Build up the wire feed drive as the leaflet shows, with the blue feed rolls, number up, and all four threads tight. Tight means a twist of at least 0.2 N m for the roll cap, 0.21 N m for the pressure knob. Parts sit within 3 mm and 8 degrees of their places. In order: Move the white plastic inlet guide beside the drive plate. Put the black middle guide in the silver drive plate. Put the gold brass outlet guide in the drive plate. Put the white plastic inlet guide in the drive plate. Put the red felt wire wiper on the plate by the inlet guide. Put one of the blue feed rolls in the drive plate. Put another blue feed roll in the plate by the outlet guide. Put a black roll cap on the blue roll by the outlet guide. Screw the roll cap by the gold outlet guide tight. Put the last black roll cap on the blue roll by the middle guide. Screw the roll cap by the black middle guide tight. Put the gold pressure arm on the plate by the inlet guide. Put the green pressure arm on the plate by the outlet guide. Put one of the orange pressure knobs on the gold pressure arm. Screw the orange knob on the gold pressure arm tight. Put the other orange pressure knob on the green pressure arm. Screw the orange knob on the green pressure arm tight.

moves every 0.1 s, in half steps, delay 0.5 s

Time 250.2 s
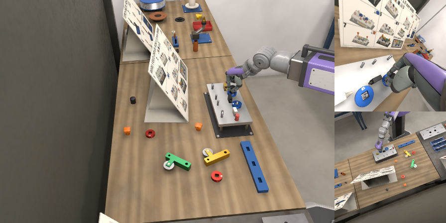C542 R562684487498600499439500580000t515536620i518561622m507533578r492529569l483531560e602631452

Ri500497500
Ri501496500
hold
Ri501497500
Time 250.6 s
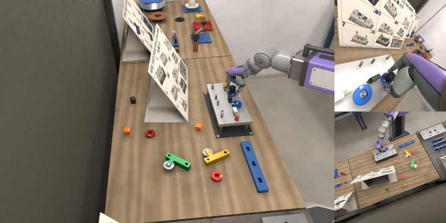C542 R564684488499600499440500580018t515523622i515576623m506536587r491531578l482532568e603631452

hold
Ri500497500
Ri500497500
Rt500499500
